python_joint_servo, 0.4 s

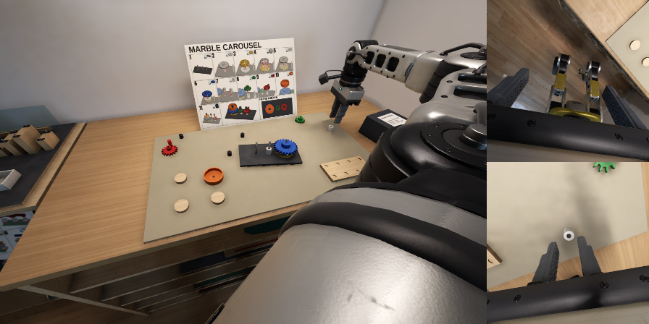R joints 86 95 -93 57 -86 85 -86, 259 -710 871, -1 1 -100, 75 -67 -1, 29. L joints 120 40 -80 114 124 -106 81, 317 128 1114, 0 0 -100, 0 -100 0, 110. Torso joints 354. Base. Head -46 46. Camera 96 -58 1229, 49 -50 -72, -72 -70 0
right.servo_j([1.501, 1.654, -1.625, 1.000, -1.497, 1.478, -1.500])
right.gripper.move(0.029)
left.servo_j([2.102, 0.691, -1.399, 1.981, 2.170, -1.845, 1.411])
left.gripper.move(0.110)
torso.move(0.354)
base.move(0.000, 0.000, 0.000)
head.move(-0.797, 0.798)

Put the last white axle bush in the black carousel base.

right.servo_j([1.497, 1.645, -1.623, 0.983, -1.500, 1.473, -1.511])
